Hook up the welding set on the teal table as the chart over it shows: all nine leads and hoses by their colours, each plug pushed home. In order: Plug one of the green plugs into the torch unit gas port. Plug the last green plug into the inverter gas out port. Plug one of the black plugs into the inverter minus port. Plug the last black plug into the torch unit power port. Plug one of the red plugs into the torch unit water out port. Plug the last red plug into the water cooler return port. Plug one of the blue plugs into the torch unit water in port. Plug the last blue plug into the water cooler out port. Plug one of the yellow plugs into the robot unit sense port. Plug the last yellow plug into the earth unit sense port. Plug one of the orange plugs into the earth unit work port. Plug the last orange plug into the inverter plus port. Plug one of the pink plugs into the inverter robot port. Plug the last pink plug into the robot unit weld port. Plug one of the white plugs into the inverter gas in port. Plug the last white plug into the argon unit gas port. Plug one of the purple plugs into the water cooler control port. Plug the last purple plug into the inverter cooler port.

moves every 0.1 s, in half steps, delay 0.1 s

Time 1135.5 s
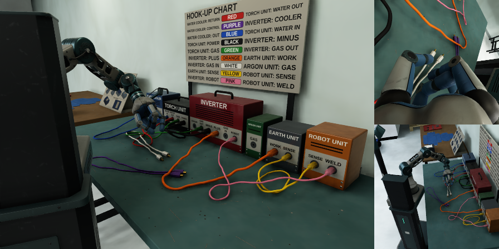C516 R469572487548565442423500436025t500478657i488500629m500522657r524500597e399494490

R529522470
R531530471
R530534476
R528534477
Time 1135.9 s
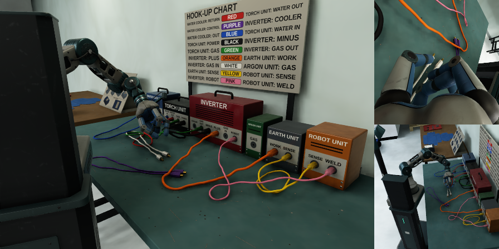C516 R475577481548565441423500436025t500478657i488500629m500522657r524500597e404496488

R524534482501500499500
R520532486
R516528491
R512524492
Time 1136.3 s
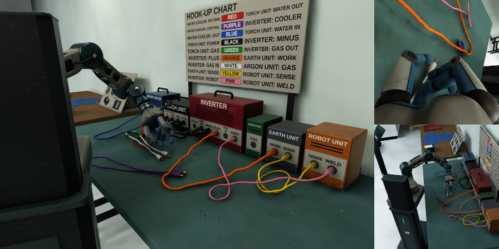C516 R479583477549565441423500436025t500478657i488500629m500522657r524500597e407499488

R508520494500500500500
R504516496
R500512497
R494510495
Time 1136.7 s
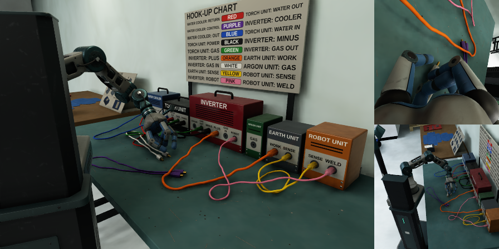C516 R481588476548565441423500436025t500478657i488500629m500522657r524500597e410502488

R493510493
R491510495
R493510493
R493510493
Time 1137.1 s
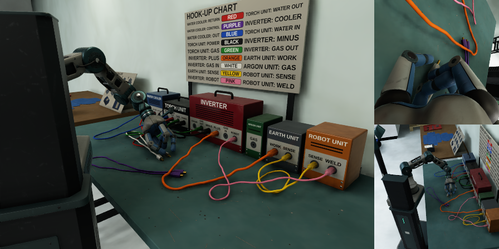C516 R480590475549565441423500436025t500478657i488500629m500522657r524500597e409503488

R494508495
R496506499e494508498
R500504500m500501500
R501502501
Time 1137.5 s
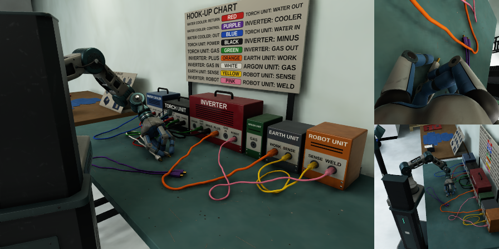C516 R479591474549565441423500436025t500478657i488500629m500521657r524500597e408503487

Rm500502501
Rm500501500
Rm500499500
Rm500499500
